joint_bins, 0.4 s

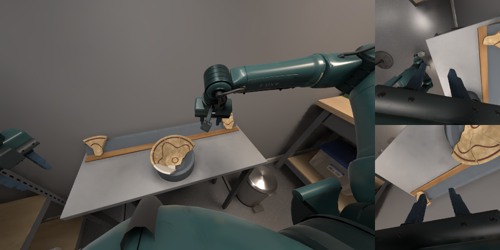R joints 111 47 -106 122 -102 86 -84, 444 -203 216, 35 -18 -92, 38 93 -4, 47. L joints -35 110 37 121 -76 81 -78, 366 330 212, 0 -1 -100, 87 -49 1, 47. Torso joints 447. Base. Head -15 42. Camera 110 -22 532, 72 -19 -67, -26 -97 0

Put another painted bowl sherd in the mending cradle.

124 155 124 100 133 111 130 109 128 128 128 128 128 128 128 108 128 128 128 128 128 128
